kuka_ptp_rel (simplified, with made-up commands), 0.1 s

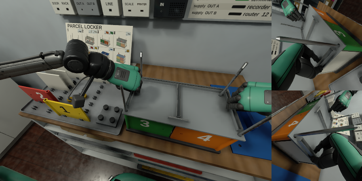R joints 53 93 -47 133 107 -44 -67, 417 -214 164, 49 1 -87, -1 100 1, 1, tips 18 34 124, 18 56 126, 6 45 63, -10 43 56, -22 42 51. L joints 84 75 -76 138 82 -47 -36, 415 119 164, 49 1 -87, -1 100 0, 1, tips 17 -34 124, 18 -56 126, 6 -45 63, -10 -43 56, -22 -42 51. Torso joints 229. Base. Head 15 40. Camera 143 23 478, 64 20 -74, 26 -96 -4

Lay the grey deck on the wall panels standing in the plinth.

R: PTP_REL {A1 -0.04, A2 -0.07, A3 -0.04, A4 -0.06, A5 -0.06, A6 0.01, A7 -0.02}
R: GRIP(0.0)
L: PTP_REL {A1 0.00, A2 -0.06, A3 -0.01, A4 -0.07, A5 0.01, A6 -0.01, A7 -0.02}
L: GRIP(0.0)
